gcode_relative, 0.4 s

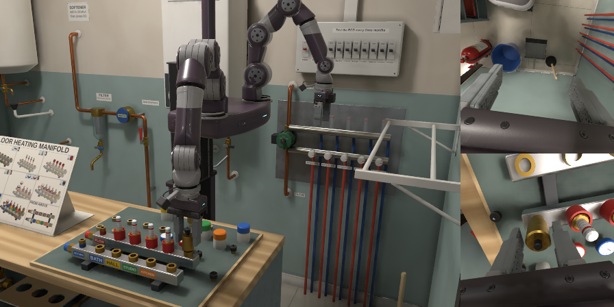R 242 -582 973, 0 0 -100, -100 -9 0, 42. L 323 256 1153, 0 0 -100, 0 100 0, 94. Base. Camera 847 -1416 1505, -48 83 -28, 87 50 0

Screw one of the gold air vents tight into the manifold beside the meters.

T1 G91 G1 X0.2 Y-0.1 Z-0.1 A0.0 B0.3 C0.7 S2.5
